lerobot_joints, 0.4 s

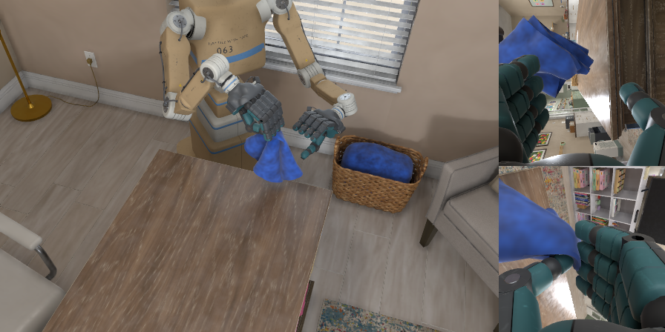R joints 61 31 96 46 -91 -3, 742 -166 1092, 72 41 -56, 45 35 83, 1, tips 0 -25 177, 43 2 183, 14 2 183, -14 2 183, -43 2 183. L joints 32 17 82 92 -67 -68, 657 43 862, 34 -93 -11, -4 10 -99, 105, tips 0 67 181, 43 -64 184, 14 -64 184, -14 -64 184, -43 -64 184. Torso joints 367. Camera 1728 -751 2145, -61 31 -73, 45 89 0
{"right_j1.pos": 60.7, "right_j2.pos": 30.8, "right_j3.pos": 96.4, "right_j4.pos": 46.0, "right_j5.pos": -90.8, "right_j6.pos": -3.0, "right_grip.pos": 1, "right_thumb_x.pos": 0.0, "right_thumb_y.pos": -25.1, "right_thumb_z.pos": 177.2, "right_index_x.pos": 42.7, "right_index_y.pos": 1.9, "right_index_z.pos": 183.2, "right_middle_x.pos": 14.2, "right_middle_y.pos": 2.0, "right_middle_z.pos": 183.2, "right_ring_x.pos": -14.2, "right_ring_y.pos": 2.0, "right_ring_z.pos": 183.2, "right_little_x.pos": -42.7, "right_little_y.pos": 1.9, "right_little_z.pos": 183.2, "left_j1.pos": 31.9, "left_j2.pos": 16.6, "left_j3.pos": 81.6, "left_j4.pos": 92.2, "left_j5.pos": -66.6, "left_j6.pos": -67.6, "left_grip.pos": 67, "left_thumb_x.pos": 0.0, "left_thumb_y.pos": 67.2, "left_thumb_z.pos": 180.8, "left_index_x.pos": 42.7, "left_index_y.pos": -64.0, "left_index_z.pos": 183.7, "left_middle_x.pos": 14.2, "left_middle_y.pos": -64.0, "left_middle_z.pos": 183.7, "left_ring_x.pos": -14.2, "left_ring_y.pos": -64.0, "left_ring_z.pos": 183.7, "left_little_x.pos": -42.7, "left_little_y.pos": -64.0, "left_little_z.pos": 183.7, "t1.pos": 367.3}

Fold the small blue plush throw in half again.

{"right_j1.pos": 66.3, "right_j2.pos": 29.9, "right_j3.pos": 94.1, "right_j4.pos": 46.0, "right_j5.pos": -93.8, "right_j6.pos": 0.1, "right_grip.pos": 0, "right_thumb_x.pos": 0.0, "right_thumb_y.pos": -7.8, "right_thumb_z.pos": 171.2, "right_index_x.pos": 42.7, "right_index_y.pos": -7.1, "right_index_z.pos": 178.9, "right_middle_x.pos": 14.2, "right_middle_y.pos": -7.1, "right_middle_z.pos": 178.9, "right_ring_x.pos": -14.2, "right_ring_y.pos": -7.1, "right_ring_z.pos": 178.9, "right_little_x.pos": -42.7, "right_little_y.pos": -6.5, "right_little_z.pos": 178.6, "left_j1.pos": 29.9, "left_j2.pos": 16.3, "left_j3.pos": 80.3, "left_j4.pos": 99.5, "left_j5.pos": -64.9, "left_j6.pos": -73.8, "left_grip.pos": 68, "left_thumb_x.pos": 0.0, "left_thumb_y.pos": 67.7, "left_thumb_z.pos": 180.7, "left_index_x.pos": 42.7, "left_index_y.pos": -64.8, "left_index_z.pos": 183.6, "left_middle_x.pos": 14.2, "left_middle_y.pos": -64.8, "left_middle_z.pos": 183.6, "left_ring_x.pos": -14.2, "left_ring_y.pos": -64.8, "left_ring_z.pos": 183.6, "left_little_x.pos": -42.7, "left_little_y.pos": -64.8, "left_little_z.pos": 183.6, "t1.pos": 367.3}
